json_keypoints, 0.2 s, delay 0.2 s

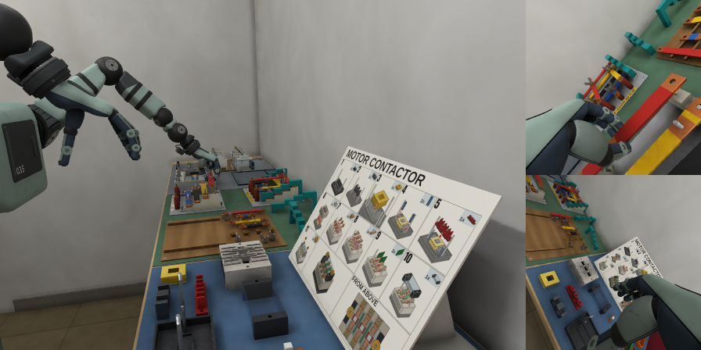R 369 -294 304, -1 0 -100, 95 30 -1, 81, tips 13 -10 103, 18 89 104, 3 90 105, -11 90 102. L 549 411 88, 4 0 -100, -100 -3 -4, 14, tips 12 -25 105, 21 -52 105, 5 -52 105, -8 -36 46. Base. Camera 528 -876 394, 16 96 -23, 98 -17 -4
{"right": {"points": [369.5, -293.8, 424.1, 320.8, -308.7, 304.4, 416.8, -278.5, 303.8], "thumb": [12.5, -10.4, 103.3], "index": [17.8, 89.0, 104.3], "middle": [3.3, 89.6, 105.3], "ring": [-10.6, 89.9, 102.2]}, "left": {"points": [543.5, 411.0, 207.7, 531.8, 410.6, 87.1, 566.0, 411.8, 88.6], "thumb": [12.3, -25.0, 104.6], "index": [20.9, -51.6, 105.3], "middle": [5.1, -52.2, 105.2], "ring": [-8.3, -36.0, 46.4]}, "base": [0.0, 0.0, 0.000]}

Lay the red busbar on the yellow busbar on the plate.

{"right": {"points": [369.1, -294.1, 424.1, 320.5, -309.0, 304.3, 416.5, -278.8, 303.9]}, "left": {"points": [544.7, 415.2, 201.0, 540.3, 415.3, 80.7, 560.3, 416.0, 81.6], "thumb": [15.4, -49.6, 94.6], "index": [18.1, -38.3, 100.4], "middle": [5.0, -41.0, 99.6], "ring": [-8.3, -35.5, 46.7]}, "base": [0.1, 0.0, 0.000]}
